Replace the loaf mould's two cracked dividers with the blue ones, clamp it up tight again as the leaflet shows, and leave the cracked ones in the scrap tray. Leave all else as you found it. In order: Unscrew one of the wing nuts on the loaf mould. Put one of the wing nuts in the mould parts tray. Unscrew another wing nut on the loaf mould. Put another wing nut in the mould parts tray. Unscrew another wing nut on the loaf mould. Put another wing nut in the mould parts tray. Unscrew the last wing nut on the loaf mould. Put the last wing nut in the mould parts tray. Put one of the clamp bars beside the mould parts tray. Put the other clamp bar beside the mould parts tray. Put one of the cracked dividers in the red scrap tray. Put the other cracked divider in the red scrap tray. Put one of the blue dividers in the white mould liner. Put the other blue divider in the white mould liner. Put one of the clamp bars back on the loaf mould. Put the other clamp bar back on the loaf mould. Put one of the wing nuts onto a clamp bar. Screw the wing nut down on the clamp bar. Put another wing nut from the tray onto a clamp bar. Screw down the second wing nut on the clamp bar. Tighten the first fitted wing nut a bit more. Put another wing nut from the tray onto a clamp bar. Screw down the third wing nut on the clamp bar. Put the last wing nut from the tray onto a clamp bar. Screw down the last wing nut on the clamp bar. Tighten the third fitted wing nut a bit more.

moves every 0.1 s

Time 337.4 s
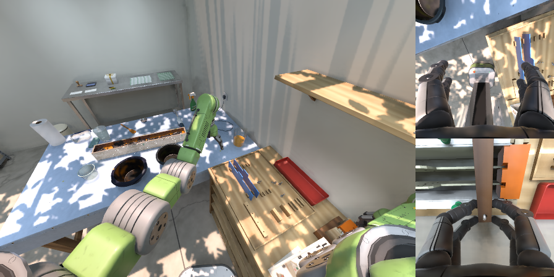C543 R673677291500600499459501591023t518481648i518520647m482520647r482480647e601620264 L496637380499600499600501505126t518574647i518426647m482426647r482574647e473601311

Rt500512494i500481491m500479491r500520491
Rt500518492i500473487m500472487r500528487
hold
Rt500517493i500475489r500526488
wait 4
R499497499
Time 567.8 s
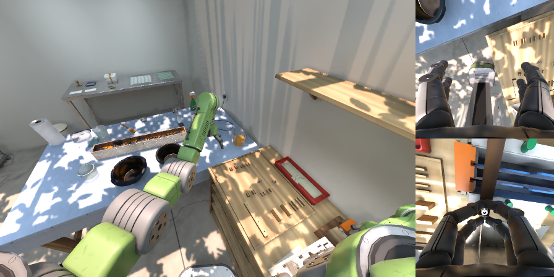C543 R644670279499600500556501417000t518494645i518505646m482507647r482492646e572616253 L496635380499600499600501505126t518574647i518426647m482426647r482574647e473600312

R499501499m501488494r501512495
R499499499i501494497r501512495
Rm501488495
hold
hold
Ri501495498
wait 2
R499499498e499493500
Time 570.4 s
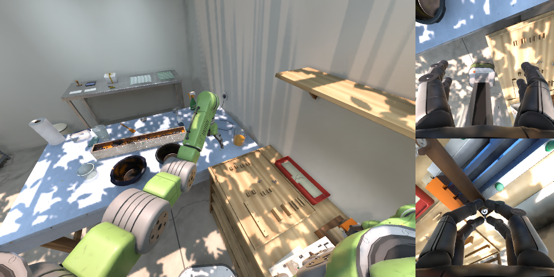C543 R643669279500600501468501405000t519491646i518507645m482510647r482491646e571616253 L496635380499600499600501505126t518574647i518426647m482426647r482574647e473599312

R498500499500558500500t499503498m500497499
R498500499500558500500t499503498
R498499499500557500500t499504498
R499499499500558500500m500497498
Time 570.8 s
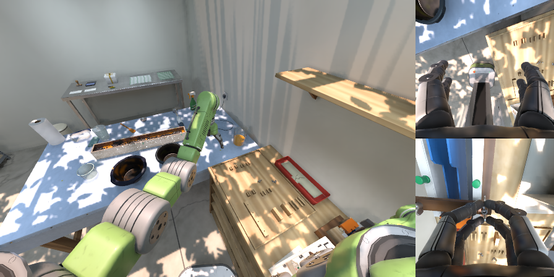C543 R643670279501600501408501460000t518491646i518507645m482509647r482491646e571620253 L496635380499600499600501505126t518574647i518426647m482426647r482574647e473599312

R499499499500558500500t500504498i500499500
R499499500500557500500t500504498
R499499500500558500500m500497499
R499499500500557500500
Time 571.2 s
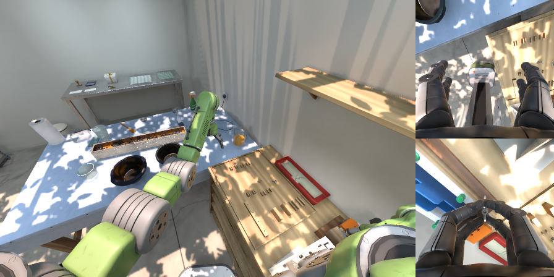C543 R644670278501600500409501542000t518492645i518508645m482509646r482491646e572625253 L496634380499600499600501505126t518574647i518426647m482426647r482574647e473599312

R499499499500552500500t500504499i500498500m500496499e502505501
R499499499500546500500
R499499499500529500500
hold
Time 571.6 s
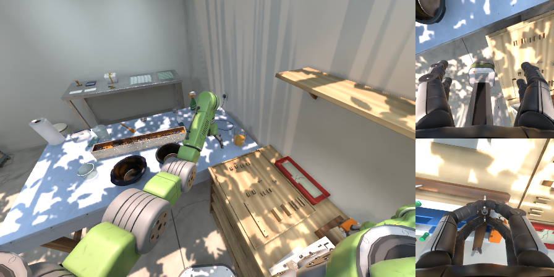C543 R643670278501600499443501582000t519493645i518508646m482508646r482491647e573627253 L496635380499600499600501505126t518574647i518426647m482426647r482574647e473599312

R500499499500502500500i500497499
hold
hold
Rt500501498i500498498m500499499r500499499
Rt499494499i500506499m500507499r500492499
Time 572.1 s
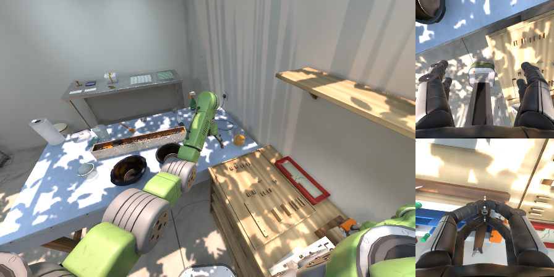C543 R643670278501600499444501583000t519493645i518508646m482508646r482490646e573627254 L497635380499600499600501505126t518574647i518426647m482426647r482574647e473599312

Rt499485500i500515500m500515500r500486500
Rt499481501i500519500m500518500r500486501
Rt500488502i500513501m500512501
hold
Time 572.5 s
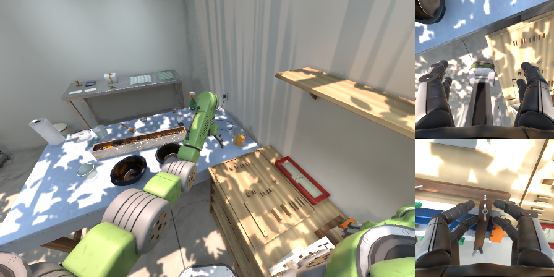C543 R644670278501600499444501583032t518475646i518524646m482524646r482477647e573627253 L496635380499600499600501505126t518574647i518426647m482426647r482574647e473599312

R498499499500498500500i500501501m500501500
R498499499500484500500
R499499499500467500500
R499499499501453500500
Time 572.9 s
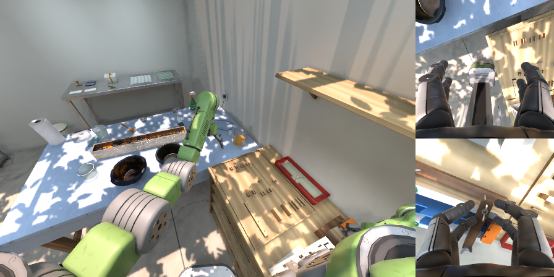C543 R644670278501600499421501561034t518475646i518525647m482525646r482476647e573626253 L496635380499600499600501505126t518574647i518426647m482426647r482574647e473599312

R499499499501446500500
R499499499500443500500
R499499499500443499500
R499499499500442499500
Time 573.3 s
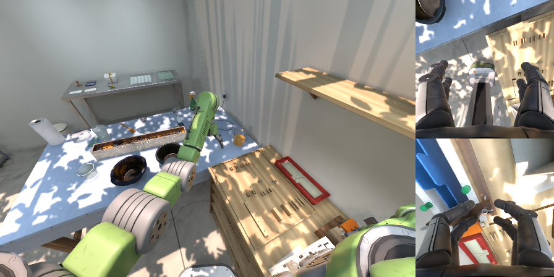C543 R644670279501600501401501484034t518475646i518525647m482525646r482476647e572622253 L496635380499600499600501505126t518574647i518426647m482426647r482574647e473599312

R499499499500442500500
R499499499500442500500
R499499498500443500500
R499499498500443500500
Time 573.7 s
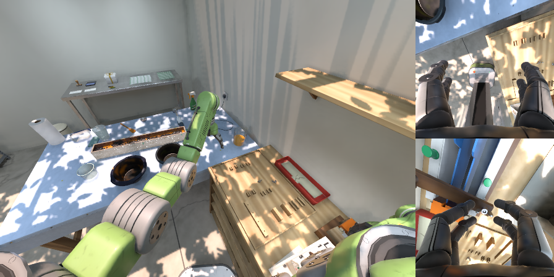C543 R643670279500600501446500416034t518475646i518525647m482525646r482476647e571619253 L496635380499600499600501505126t518574647i518426647m482426647r482574647e473599312

R499499499501443500500
R499499499501442500500
R499499499500443500500
R499499499500448500500e501500501
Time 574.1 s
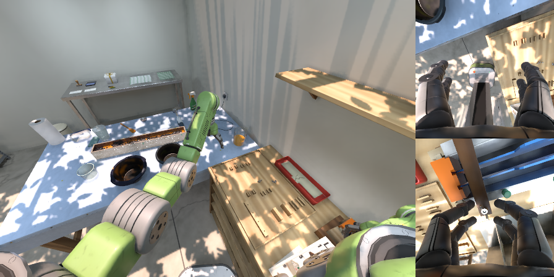C543 R643670279499600500525501403034t518475646i518525647m482525646r482476647e571615253 L496635380499600499600501505126t518574647i518426647m482426647r482574647e473599312

R499499499500455500500
R500499499500471500500
hold
R499499499
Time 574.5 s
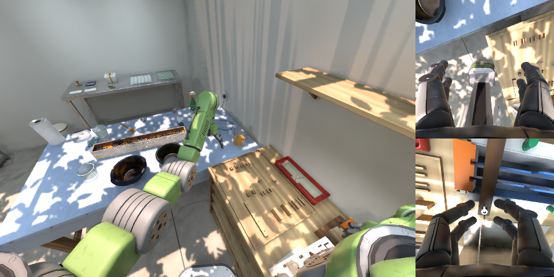C543 R643670279499600500556501417034t518475646i518525647m482525646r482476647e571615253 L496635380499600499600501505126t518574647i518426647m482426647r482574647e473599312

hold
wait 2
Rt500505500i500495500m500496500r500505500
hold
Rt500505500i500495500m500496500r500505500
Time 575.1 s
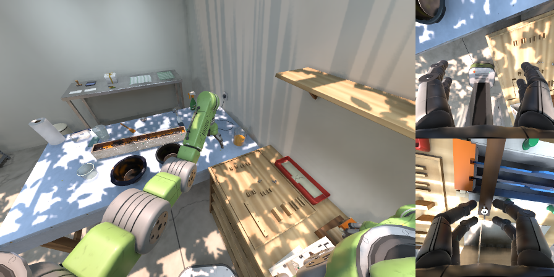C543 R643670279499600500556501417026t518479646i518521647m482522646r482479647e571615253 L496635380499600499600501505126t518574647i518426647m482426647r482574647e473599312

Rt500505500i500495500m500496500r500505500
Rt500505500i500495500m500496500r500505500
Rt500505500i500495500m500496500r500505500
Rt500505500i500495500m500496500r500505500
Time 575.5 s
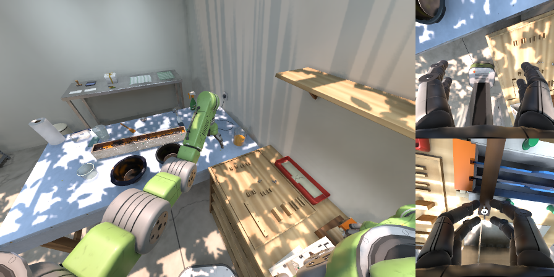C543 R643670279499600500556501417015t518485646i518516647m482517646r482485647e571615253 L496635380499600499600501505126t518574647i518426647m482426647r482574647e473599312

Rt500505500i500495500m500496500r500505500
Rt500504500i500495500m500496500r500505500
Ri500496500m500496500
Rm500496500
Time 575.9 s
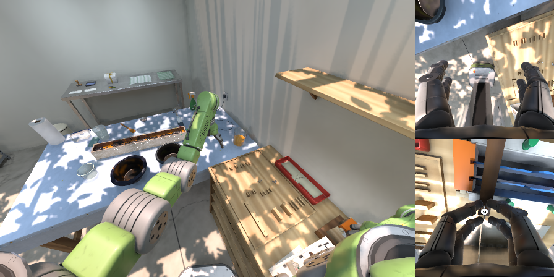C543 R643670279499600500556501417005t518490646i518511647m482513646r482490647e571615253 L496635380499600499600501505126t518574647i518426647m482426647r482574647e473599312

Rt500502500i500497499m500498500r500503499
R499499499501508500500t500505498i500492497m500494498r500508497
R499499499501524500500t501500500i500500499m500498500r500500499
R499499499500540499500i500502500r500498500
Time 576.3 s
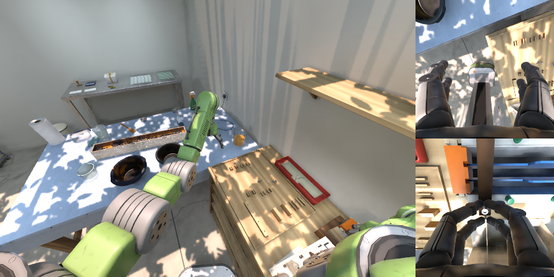C543 R643670279499600501536501407002t518490647i518508646m482511646r482493645e571616253 L496635380499600499600501505126t518574647i518426647m482426647r482574647e473599312

R499499498499551499500i500503501r500496501
R499499499500556500500m500499500r500498501
R499499499500557500500m500498500
R499499499500558500500
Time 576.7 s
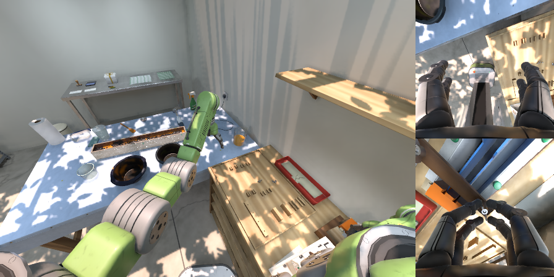C543 R644670279500600501458501409006t519489647i518510647m482512647r482490647e572620253 L496635380499600499600501505126t518574647i518426647m482426647r482574647e473599312

R499500499500558500500t499502499
R499500499500558500500m500496499
R499499499500557500500
R499499499500557500500t500503500m500495499
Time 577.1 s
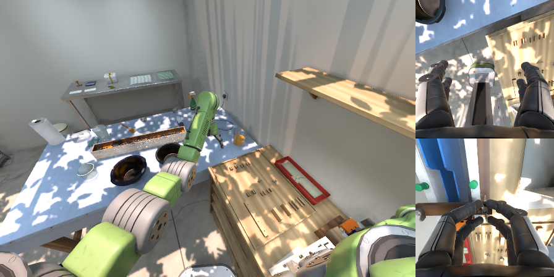C543 R644670279501600501405501470005t518489647i518510647m482512647r482490647e572624253 L496635380499600499600501505126t518574647i518426647m482426647r482574647e473599312

R499499499500558500500
R499499499500558500500m500495498
R500499499500558500500t500502499m500495498
R500500499500555500500
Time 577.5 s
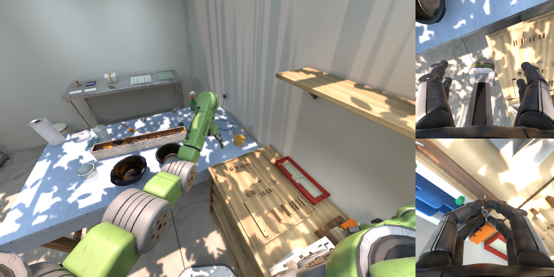C543 R644670278501600500414501551004t519491647i518510647m482511647r482490647e573628253 L497635380499600499600501505126t518574647i518426647m482426647r482574647e473599312

R500499499500550500500m500495498
R499499499500538500500e501501501
R499499499500520500500t499501499m500495498
hold
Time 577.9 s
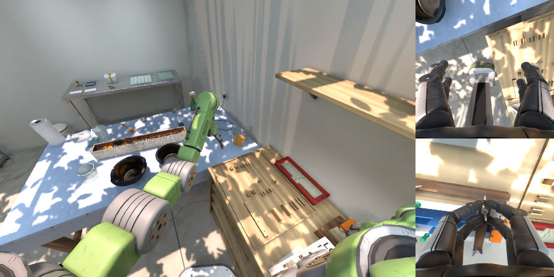C543 R644671278501600499444501583004t518491646i518510647m482510647r482490647e574630254 L496635380499600499600501505126t518574647i518426647m482426647r482574647e473600312

Rm500495498
hold
Rt500495499i500505500m500502498r500495500
Rt500488499i500510500m500509498r500490500
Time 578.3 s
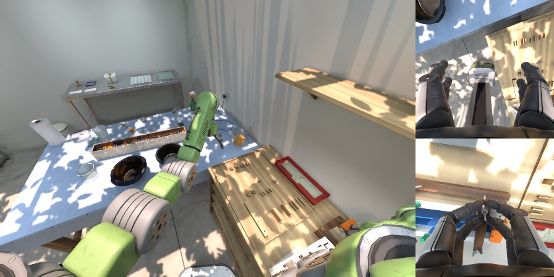C543 R644671278501600499444501583008t518488646i518512647m482510646r482488647e574630254 L496635380499600499600501505126t518574647i518426647m482426647r482574647e473600312

Rt500483500i500514500m500516499r500486500
Rt500489501m500515500
Rm500509501r500494500
Rm500503501
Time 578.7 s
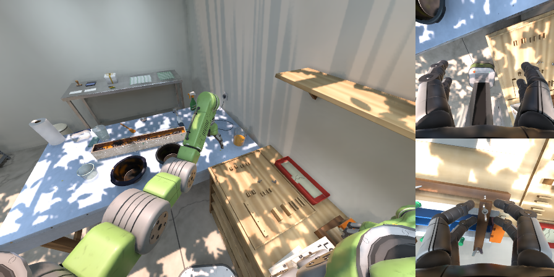C543 R644670278501600499444501583033t518475646i518524647m482525645r482476647e574630254 L496635380499600499600501505126t518574647i518426647m482426647r482574647e473600312

R499499499500492500500
R499499499500475500500m500500501
R499499499500459500500
R499499498500449500500
